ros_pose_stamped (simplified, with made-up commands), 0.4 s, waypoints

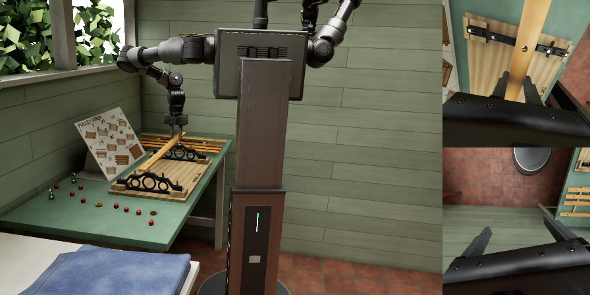R 429 -318 563, 0 0 -100, 0 100 0, 110. L 315 347 141, -1 0 -100, -27 -96 0, 31. Base. Camera -1454 262 642, 95 -8 -30, -7 -100 3
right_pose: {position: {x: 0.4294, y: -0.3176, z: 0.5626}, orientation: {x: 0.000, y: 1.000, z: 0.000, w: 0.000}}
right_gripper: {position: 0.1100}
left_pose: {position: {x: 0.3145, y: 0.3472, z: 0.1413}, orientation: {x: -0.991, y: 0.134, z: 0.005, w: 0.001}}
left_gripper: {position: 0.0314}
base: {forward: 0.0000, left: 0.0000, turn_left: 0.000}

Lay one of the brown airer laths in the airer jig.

right_pose: {position: {x: 0.4289, y: -0.3174, z: 0.5619}, orientation: {x: 0.000, y: 1.000, z: 0.000, w: 0.000}}
left_pose: {position: {x: 0.3147, y: 0.3491, z: 0.1373}, orientation: {x: -0.991, y: 0.134, z: -0.006, w: 0.000}}
left_gripper: {position: 0.0000}
base: {forward: -0.0004, left: 0.0000, turn_left: 0.001}
